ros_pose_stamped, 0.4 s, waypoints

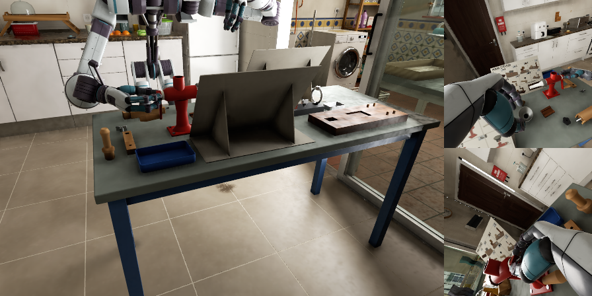R 817 -159 928, 3 100 -2, 97 -4 -25, 18, tips 24 38 153, 34 77 155, 8 76 154. L 574 231 1132, 0 -34 -94, -100 0 0, 30, tips 21 -33 153, 34 -83 155, 9 -83 155. Base. Camera 1776 -312 1230, -81 35 -47, 39 92 1
right_pose: {position: {x: 0.8174, y: -0.1589, z: 0.9285}, orientation: {x: -0.571, y: -0.428, z: -0.438, w: 0.547}}
right_gripper: {position: 0.0177}
right_thumb: {thumb_x: 0.0244, thumb_y: 0.0384, thumb_z: 0.1527}
right_index: {index_x: 0.0337, index_y: 0.0769, index_z: 0.1547}
right_middle: {middle_x: 0.0078, middle_y: 0.0761, middle_z: 0.1540}
left_pose: {position: {x: 0.5741, y: 0.2306, z: 1.1323}, orientation: {x: 0.696, y: -0.697, z: 0.123, w: 0.123}}
left_gripper: {position: 0.0301}
left_thumb: {thumb_x: 0.0211, thumb_y: -0.0327, thumb_z: 0.1531}
left_index: {index_x: 0.0336, index_y: -0.0831, index_z: 0.1549}
left_middle: {middle_x: 0.0087, middle_y: -0.0833, middle_z: 0.1546}
base: {forward: 0.0000, left: 0.0000, turn_left: 0.000}

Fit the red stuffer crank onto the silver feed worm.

right_pose: {position: {x: 0.8169, y: -0.1586, z: 0.9291}, orientation: {x: -0.570, y: -0.426, z: -0.439, w: 0.548}}
right_gripper: {position: 0.0075}
right_thumb: {thumb_x: 0.0243, thumb_y: 0.0374, thumb_z: 0.1519}
right_index: {index_x: 0.0336, index_y: 0.0784, index_z: 0.1549}
right_middle: {middle_x: 0.0078, middle_y: 0.0774, middle_z: 0.1542}
left_pose: {position: {x: 0.5736, y: 0.2294, z: 1.1323}, orientation: {x: 0.696, y: -0.697, z: 0.123, w: 0.123}}
left_gripper: {position: 0.0302}
left_thumb: {thumb_x: 0.0213, thumb_y: -0.0331, thumb_z: 0.1531}
left_index: {index_x: 0.0334, index_y: -0.0837, index_z: 0.1551}
left_middle: {middle_x: 0.0087, middle_y: -0.0834, middle_z: 0.1546}
base: {forward: -0.0002, left: -0.0004, turn_left: 0.000}
